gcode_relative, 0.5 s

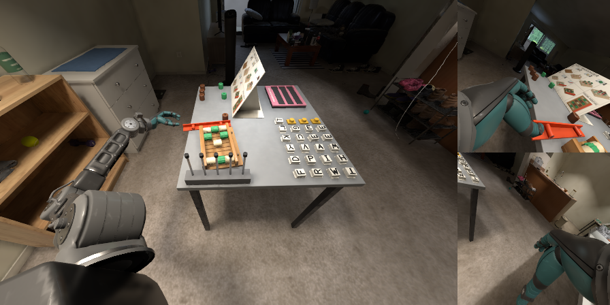R 433 -365 162, 0 0 -100, 100 0 0, 96, tips 15 -12 123, 21 106 124, 4 106 125, -13 107 122. L 252 789 55, 88 -29 -37, -31 -95 0, 42, tips 15 -19 125, 23 -77 126, 6 -75 126, -10 -40 66. Base. Head 63 49. Camera 195 70 557, 30 59 -75, 89 -45 0

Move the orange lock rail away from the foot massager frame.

T2 G91 G1 X0.5 Y3.1 Z-25.5 A-1.3 B-3.8 C0.0 S26.2
T2 M100 (thumb) 0.5 -3.6 -0.5
T2 M100 (index) 0.0 5.8 -1.0
T2 M100 (middle) 0.0 4.0 -0.6
